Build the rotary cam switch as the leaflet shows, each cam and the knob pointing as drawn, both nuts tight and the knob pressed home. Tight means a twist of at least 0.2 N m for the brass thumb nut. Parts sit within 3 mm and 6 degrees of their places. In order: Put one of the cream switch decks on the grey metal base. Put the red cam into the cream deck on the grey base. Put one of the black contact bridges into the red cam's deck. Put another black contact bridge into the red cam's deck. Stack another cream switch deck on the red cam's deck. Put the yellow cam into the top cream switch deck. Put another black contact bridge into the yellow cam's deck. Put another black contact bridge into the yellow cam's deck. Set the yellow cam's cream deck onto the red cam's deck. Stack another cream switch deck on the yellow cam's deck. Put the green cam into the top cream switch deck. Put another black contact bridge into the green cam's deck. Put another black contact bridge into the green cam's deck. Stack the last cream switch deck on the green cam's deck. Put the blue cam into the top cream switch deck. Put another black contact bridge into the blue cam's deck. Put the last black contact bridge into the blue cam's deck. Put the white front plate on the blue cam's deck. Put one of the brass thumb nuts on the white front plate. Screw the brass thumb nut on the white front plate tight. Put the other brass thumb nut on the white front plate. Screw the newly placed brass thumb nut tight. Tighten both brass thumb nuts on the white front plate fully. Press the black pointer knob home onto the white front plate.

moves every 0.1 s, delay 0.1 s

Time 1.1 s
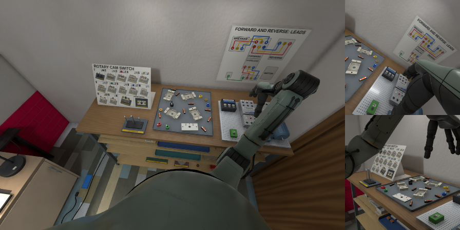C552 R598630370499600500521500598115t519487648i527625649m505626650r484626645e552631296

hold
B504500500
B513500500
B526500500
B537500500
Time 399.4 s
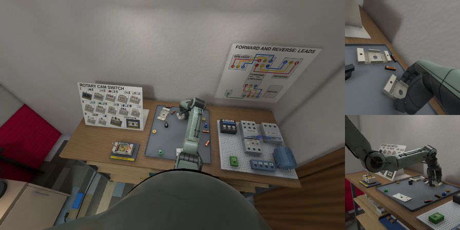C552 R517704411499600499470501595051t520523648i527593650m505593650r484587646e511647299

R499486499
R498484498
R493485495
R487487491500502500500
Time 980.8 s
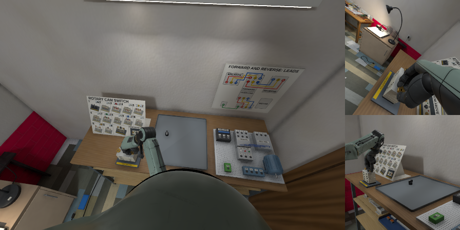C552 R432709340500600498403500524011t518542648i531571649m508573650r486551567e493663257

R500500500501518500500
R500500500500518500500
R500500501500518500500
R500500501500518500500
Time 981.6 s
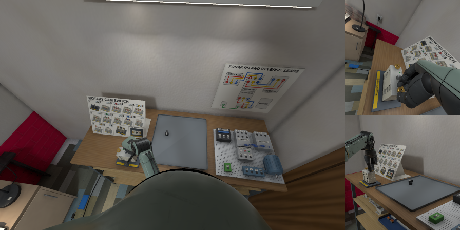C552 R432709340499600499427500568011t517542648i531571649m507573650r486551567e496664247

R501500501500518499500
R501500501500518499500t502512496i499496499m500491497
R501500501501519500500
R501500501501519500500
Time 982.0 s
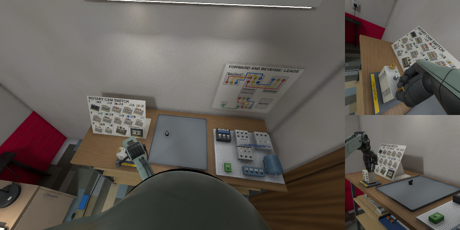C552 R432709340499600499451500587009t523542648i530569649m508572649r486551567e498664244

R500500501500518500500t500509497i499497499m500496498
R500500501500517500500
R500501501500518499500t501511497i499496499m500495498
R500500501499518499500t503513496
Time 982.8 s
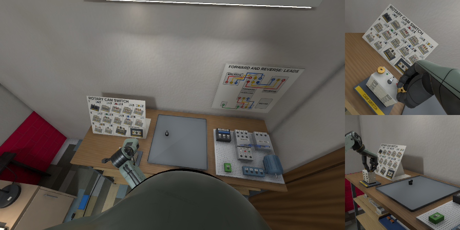C552 R432709340498600500499500600011t518541648i530568649m508572650r486551567e495664247

R501501501499517500500t507510497i499499499m499494498
R502501500499517499500t503509498i499500500m499494498
R502500500499517499500t500509497i500501500
R502501500499516499500t500510497m500493497
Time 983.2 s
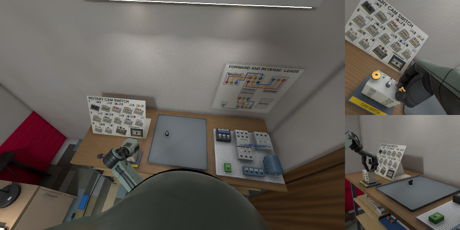C552 R432709340498600501525500597011t522541649i530568649m508574650r486551567e491664251

R502501500499516499500t500510497
R502501500499516500500m500494497
R501501500500515500500t501513496i499496499m500493497
R500500500500515499500t501515495
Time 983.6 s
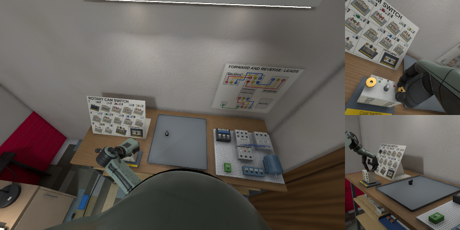C552 R432709341498600501548500588013t521540649i531571649m508573650r486551567e485663255

R500500501499515499500t502516495i499495498m499493497
R501501501499514500500m499492497
R501500500499514500500
R501500500499514500500
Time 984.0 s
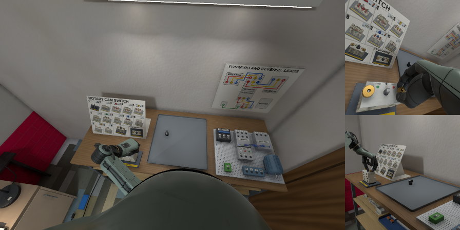C552 R432709340499600501568500573012t518540648i531570649m508573650r486551567e479661260

R501500501500513500500
R502500500500513500500
R502500500499513500500
R501500500499512500500t507516495m500491496
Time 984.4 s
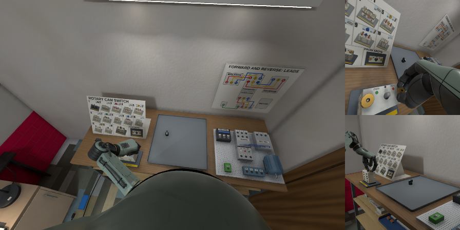C552 R432709340499600502580500560013t517540648i531570649m508574650r486551567e475660263

R501500500499511500500
R502500500500507500500
hold
hold
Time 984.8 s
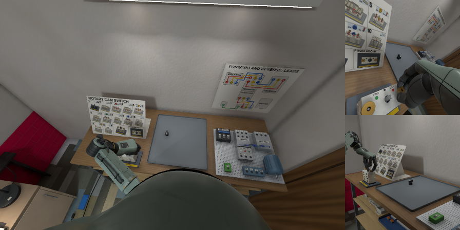C552 R432709340499600502588500548013t517540648i531569649m509574650r486551567e472659266

Rt508516495
Rt506512496i499497499m499493497
R501500500t502504499i500499500m500498499
Rt499500500i500501500m500501500
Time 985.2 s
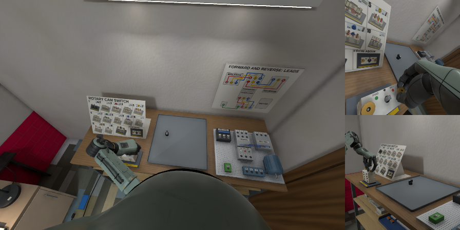C552 R432709340499600502588500548013t518540648i531570649m508574650r486551567e472659266

Rt499500500
Rt500499500i500501500m500501500
Ri500501500m500501500
Rt501498500i500503500m500504500
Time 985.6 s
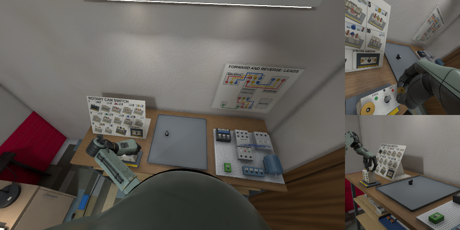C552 R432709340499600501588500547017t517537649i531571649m509575650r486551567e472659266

Rt502493500i500508500m500506500r500499503
Rt502493500i499510500m500505500r500499506
Rt502496500i499507501r500499507
Ri499503501r500499507
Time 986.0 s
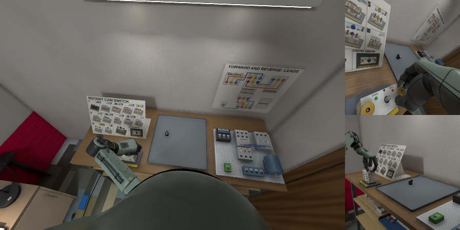C552 R432709340499600501588500547031t519531649i531581649m509581650r487550573e472659266

Ri500500501r500499506
R500500500i500499500r500498505
Rr500499503
hold
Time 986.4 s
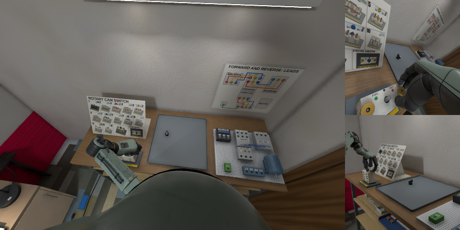C552 R432709340499600501588500547031t519531649i531581650m509581650r487549579e472659266

hold
hold
hold
hold
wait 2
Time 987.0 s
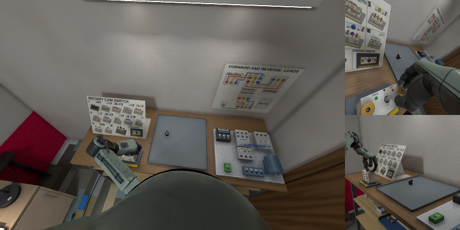C552 R432709340499600501588500547031t519531649i531581650m509581650r487548580e472659266

hold
hold
hold
hold
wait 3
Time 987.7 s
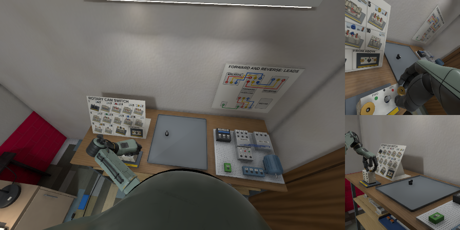C552 R432709340499600501588500547031t519531649i531581650m509581650r487548580e472659266

hold
hold
hold
hold
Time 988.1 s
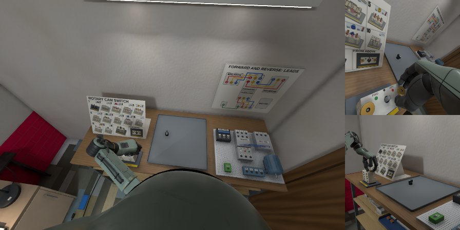C552 R432709340499600501588500547031t519531649i531581650m509581650r487548580e472659266

hold
hold
hold
hold
hold
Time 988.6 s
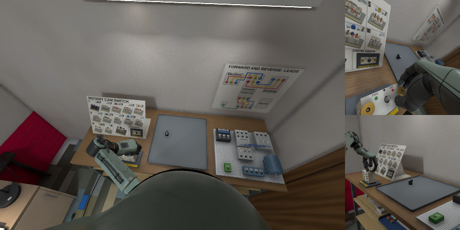C552 R432709340499600501588500547031t519531649i531581650m509581650r487548580e472659266

hold
hold
hold
hold
hold
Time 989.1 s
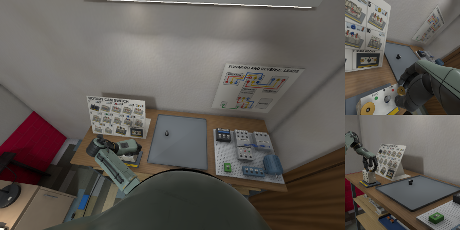C552 R432709340499600501588500547031t519531649i531581650m509581650r487548580e472659266

hold
hold
hold
hold
hold
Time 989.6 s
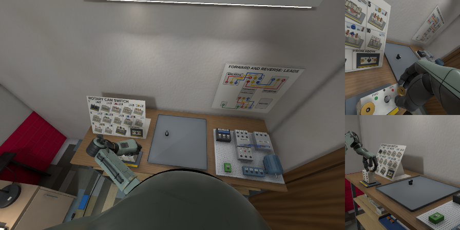C552 R432709340499600501588500547031t519531649i531581650m509581650r487548580e472659266

hold
hold
hold
hold
hold
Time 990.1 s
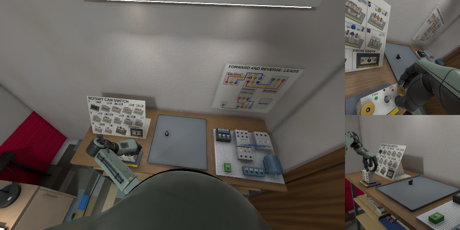C552 R432709340499600501588500547031t519531649i531581650m509581650r487548580e472659266

hold
hold
hold
hold
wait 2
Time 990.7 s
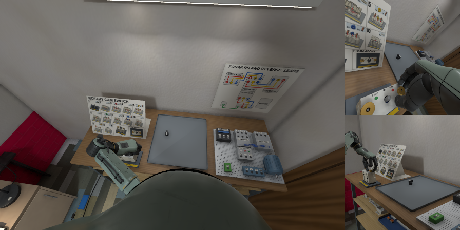C552 R432709340499600501588500547031t519531649i531581650m509581650r487548580e472659266

hold
hold
hold
hold
hold
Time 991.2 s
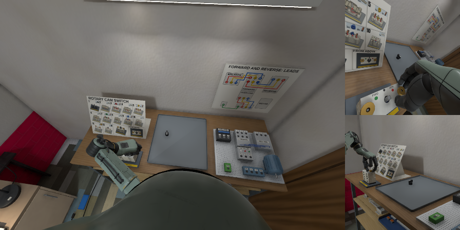C552 R432709340499600501588500547031t519531649i531581650m509581650r487548580e472659266

hold
hold
hold
hold
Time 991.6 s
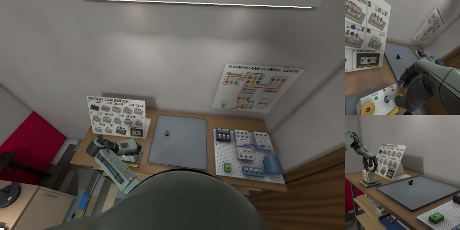C552 R432709340499600501588500547031t519531649i531581650m509581650r487548580e472659266

hold
hold
hold
hold
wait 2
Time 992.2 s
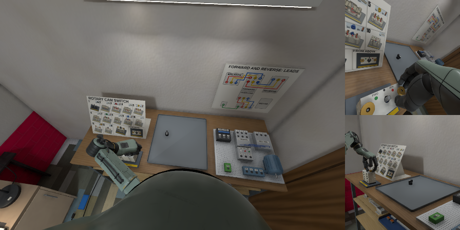C552 R432709340499600501588500547031t519531649i531581650m509581650r487548580e472659266

hold
hold
hold
hold
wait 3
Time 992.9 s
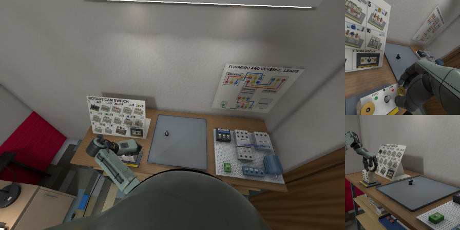C552 R432709340499600501588500547031t519531649i531581650m509581650r487548580e472659266

hold
hold
hold
R500500499500495500500
R500500499500490500500
